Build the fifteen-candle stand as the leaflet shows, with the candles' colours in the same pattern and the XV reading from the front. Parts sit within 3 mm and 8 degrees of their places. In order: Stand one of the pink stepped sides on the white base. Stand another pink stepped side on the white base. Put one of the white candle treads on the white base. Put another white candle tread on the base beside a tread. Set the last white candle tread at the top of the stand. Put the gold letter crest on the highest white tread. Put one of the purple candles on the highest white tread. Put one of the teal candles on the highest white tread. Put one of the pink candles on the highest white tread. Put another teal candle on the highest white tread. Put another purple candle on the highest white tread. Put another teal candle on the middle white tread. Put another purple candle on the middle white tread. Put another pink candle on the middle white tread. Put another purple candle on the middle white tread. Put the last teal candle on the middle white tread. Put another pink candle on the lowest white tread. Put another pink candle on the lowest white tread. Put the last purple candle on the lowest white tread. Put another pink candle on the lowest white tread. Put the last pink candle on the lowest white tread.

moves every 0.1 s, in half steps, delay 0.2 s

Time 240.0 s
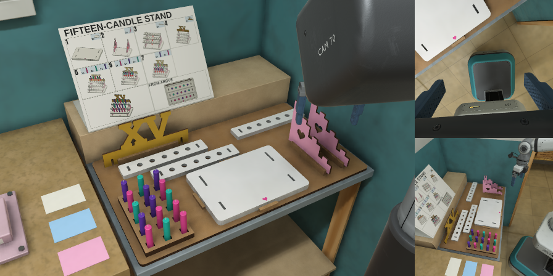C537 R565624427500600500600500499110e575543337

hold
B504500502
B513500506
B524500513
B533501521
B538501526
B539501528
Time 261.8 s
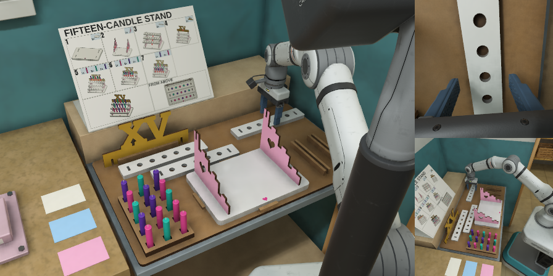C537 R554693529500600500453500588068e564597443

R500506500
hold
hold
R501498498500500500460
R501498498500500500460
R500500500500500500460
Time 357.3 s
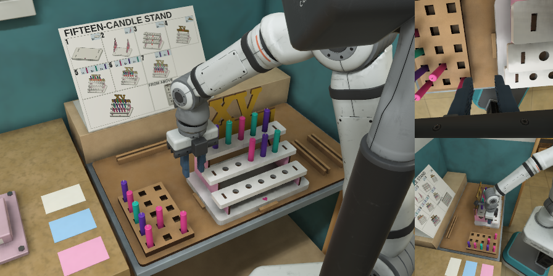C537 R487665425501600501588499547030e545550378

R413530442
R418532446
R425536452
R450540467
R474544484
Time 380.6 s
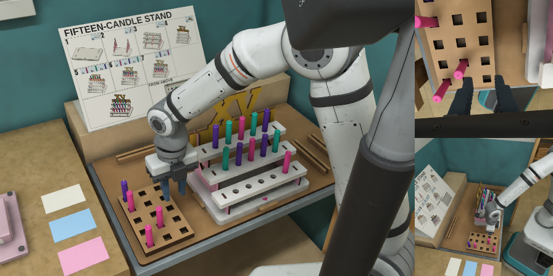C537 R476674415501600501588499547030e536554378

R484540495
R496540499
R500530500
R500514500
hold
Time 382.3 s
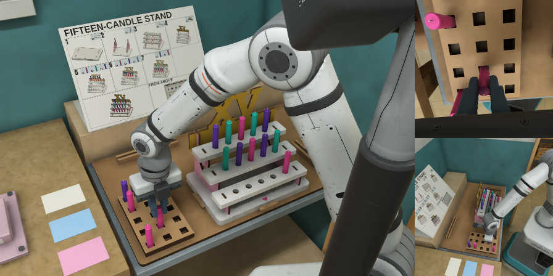C537 R471682413500600501588499547015e529558380

R561446511
R583460516
R599476518
R602486521
R602492524
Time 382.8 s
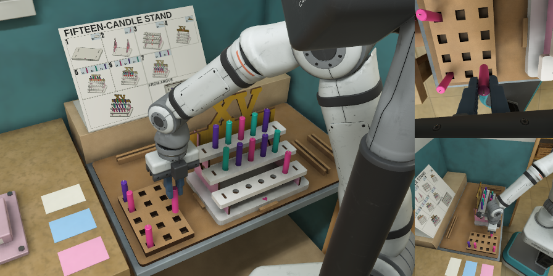C537 R486667416500600500588500547015e548549374

R601492528
R597492536
R596492544
R592492552
R590492558
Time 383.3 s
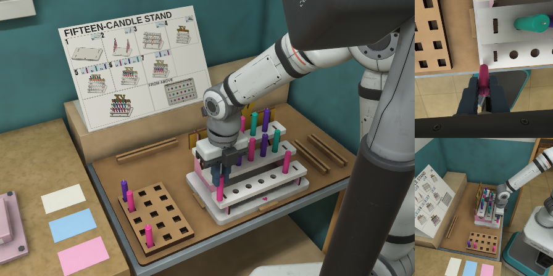C537 R513665424500600500588500547015e562545370

R586492562
R582492564
R576498562
R567504554
R547514538
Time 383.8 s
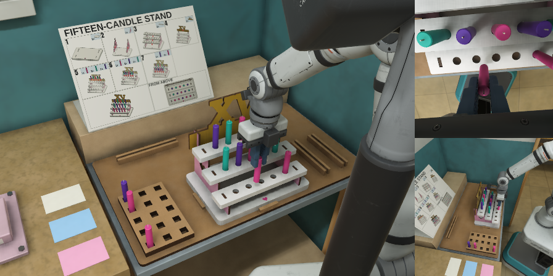C537 R534662438500600500588500547015e566545372

R524522522
R508518509
hold
hold
hold
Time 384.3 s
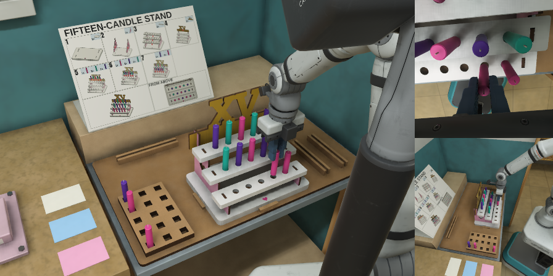C537 R545666447500600500588500547015e567546379

R500504500
R503510500
R503512500
R500510500
R500508500
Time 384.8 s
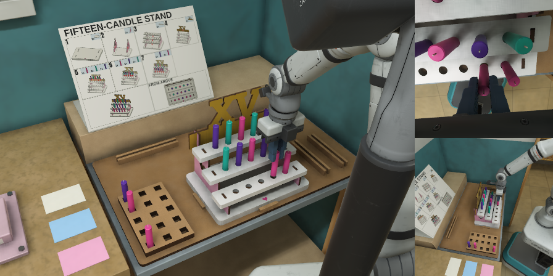C537 R545667447500600500588500547015e567547379

R500510500
R500512500
R500512500
hold
hold
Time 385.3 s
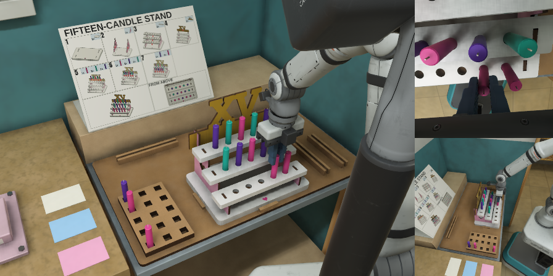C537 R545670447500600500588500547015e566547382

R500500500500500500515
hold
hold
hold
R500496500
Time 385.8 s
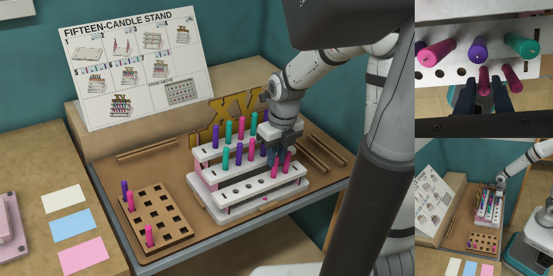C537 R545671447500600500588500547026e566547382

R501480498
R498462496
R488460493
R474470487
R451486475
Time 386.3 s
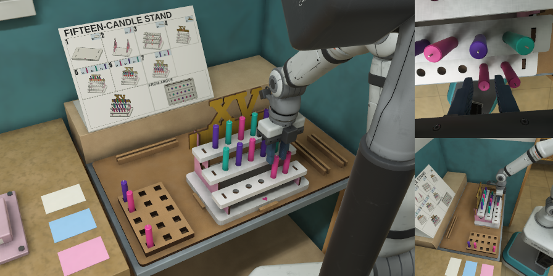C537 R545667447500600500588500547030e567546379

R428498462
R414504453
R408506451
R407508450
R405510451
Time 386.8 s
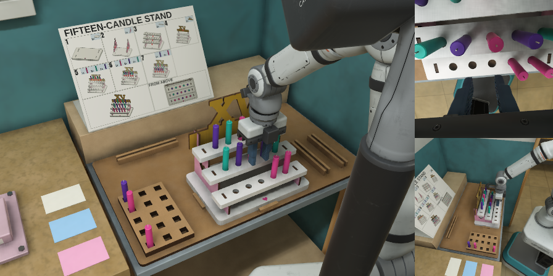C537 R530663439501600500588499547030e564546374

R403510457
R401510463
R397510475
R395510487
R395510502
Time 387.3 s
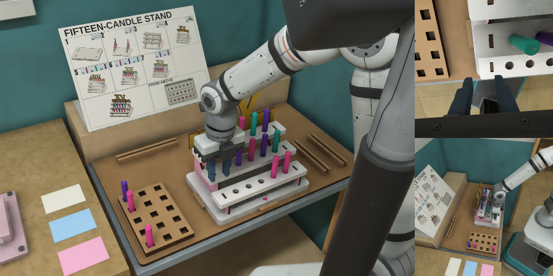C537 R504666427501600501588499547030e555547375

R395508515
R396508523
R396508526
R398510528
R399512529
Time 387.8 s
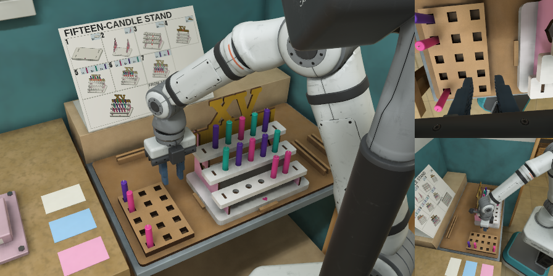C537 R476668427501600500588499547030e537555382

R405520528500500503500
R416532524
R443544516
R472550509
R491548505
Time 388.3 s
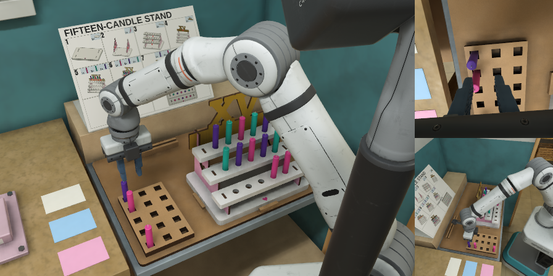C537 R450673434500600500588499547030e519568390

R497540500
R500524500
hold
hold
hold
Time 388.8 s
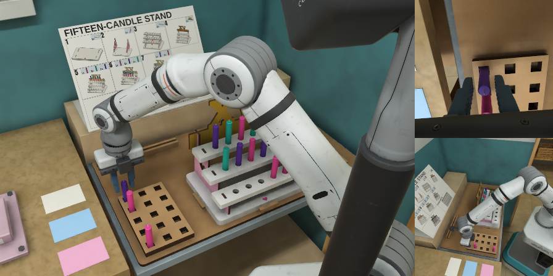C537 R446685435500600500588500547030e513575393

R500500500500500500471
hold
hold
hold
hold
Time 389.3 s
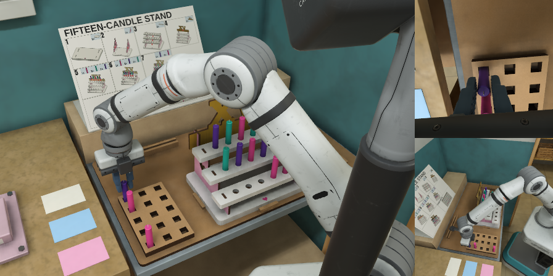C537 R446685436500600500588500547016e513575393

hold
R500494500
R500474500
R501450498
R510424498
R519408495
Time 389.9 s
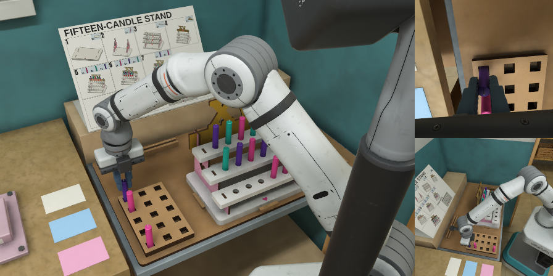C537 R446682436500600500588500547015e514574393

R542410493
R566428489
R588452487
R604474484
R609488486
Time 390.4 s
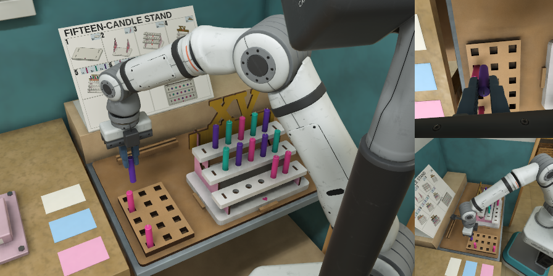C537 R455661434499600501588500547015e526562387

R609494486
R610496492
R611496497
R611496506
R611494513
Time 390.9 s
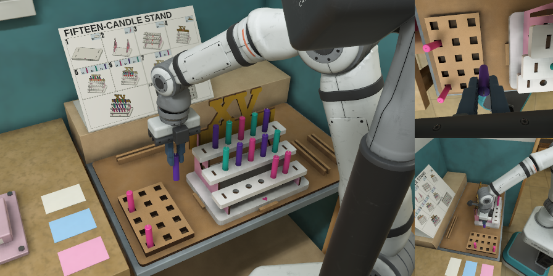C537 R487657431499600500588500547015e550549377

R609494522
R608496529
R607500533
R604504531
R593520529
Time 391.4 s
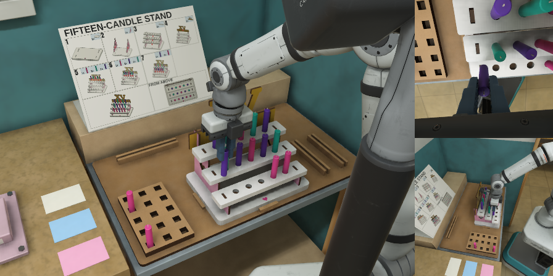C537 R514655435499600500588501547015e562546372

R575536525
R546548517
R522548508
R507530503
R502510501
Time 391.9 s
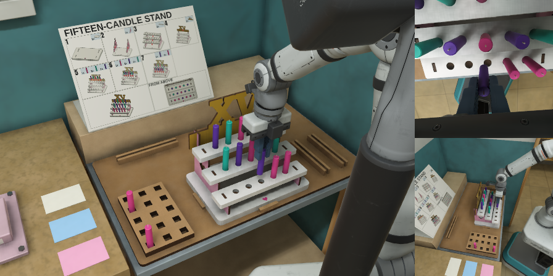C537 R535662442499600500588501547015e566545374

hold
hold
R500506500
R500512500
R500512500
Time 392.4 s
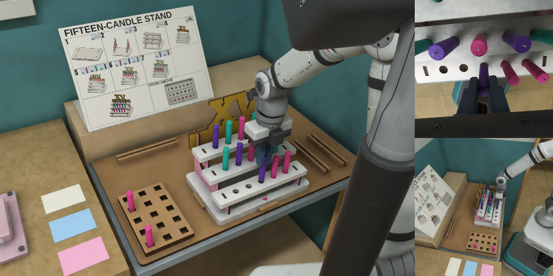C537 R536666442500600500588500547015e565546377

R500510500
R500508500
R500510500
R500512500
R500512500
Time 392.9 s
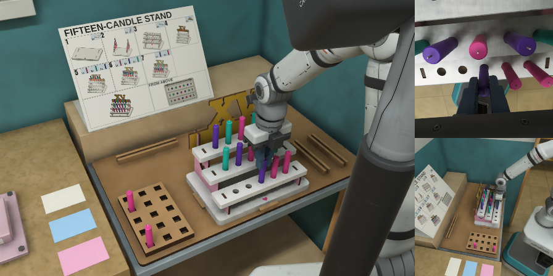C537 R536669442500600500588500547015e564547379

hold
hold
R500502500500500500515
hold
hold
hold
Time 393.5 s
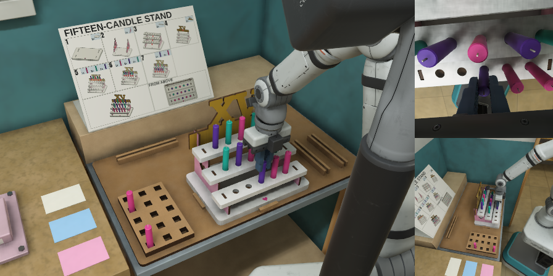C537 R536671442500600500588500547015e564547380

hold
hold
R500496500
R500478500
R498458499
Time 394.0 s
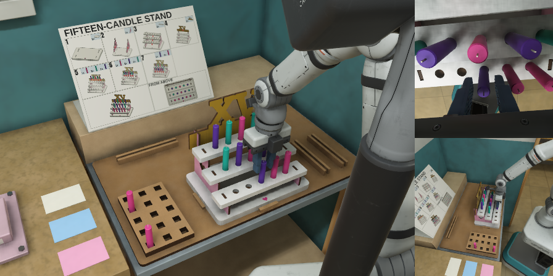C537 R536671442500600500588500547030e564547380

R488452493
R474460484
R450478470
R427494456
R415508449
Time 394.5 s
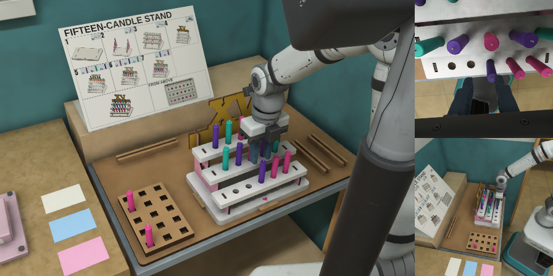C537 R532662440500600500588500547030e566545374

R412516446
R411520445
R409520444
R409520444
R411520445
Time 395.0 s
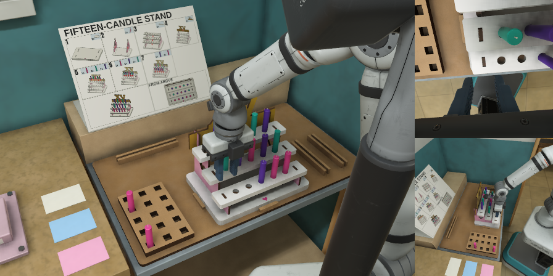C537 R507665424501600501588499547030e557546372

R411522445
R408522445
R408520445
R411520445
R417524450
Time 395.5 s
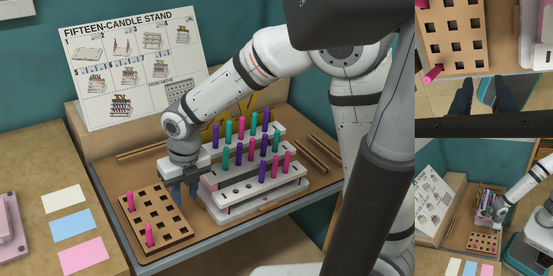C537 R485670410501600501588499547030e546549373

R426528455
R450536470
R474540484
R490542497
R497538500
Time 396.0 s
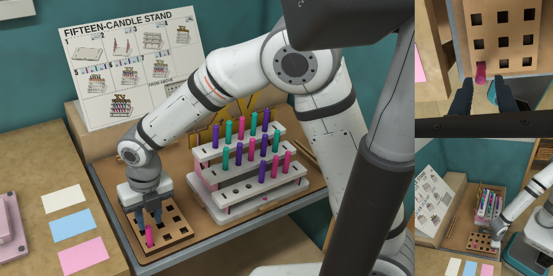C537 R467678399500600501588499547030e531555373

R500524500
hold
hold
R502500501500500500471
hold
hold
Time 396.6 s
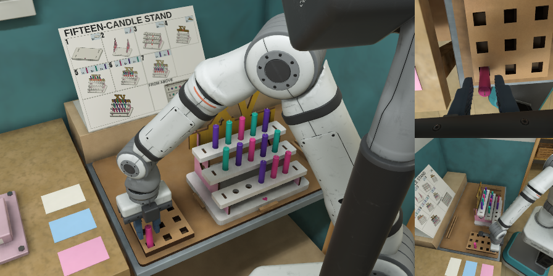C537 R466684399500600500588500547030e526558374

hold
hold
hold
R500496500
R500478500
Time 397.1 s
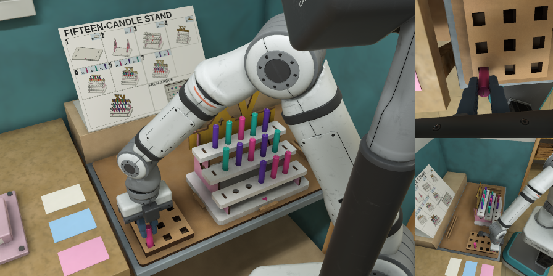C537 R466685399500600500588500547015e526558374

R503460500
R516456508
R535462521
R558468537
R577470548
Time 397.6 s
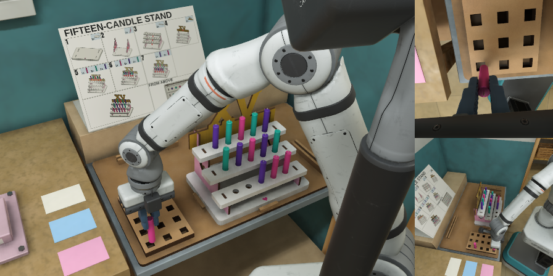C537 R468677400500600501588500547015e531555373

R588472554
R589474555
R589474555
R591474556
R591474556
